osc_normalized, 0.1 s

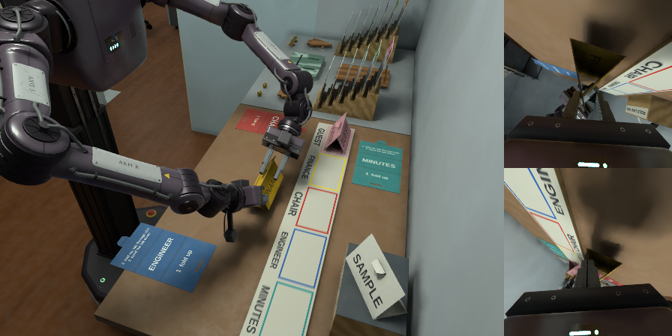R 553 -107 65, 35 72 -59, -86 0 -51, 1. L 548 -36 95, -13 -87 -48, 97 -1 -24, 30. Base. Camera 750 -770 783, -24 71 -66, 94 33 0

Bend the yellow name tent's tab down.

[0.000, 0.000, 0.000, 0.000, 0.000, 0.000, 1.00, -0.001, -0.002, 0.001, 0.000, 0.000, 0.000, 0.46, 0.034, 0.163, 0.000]
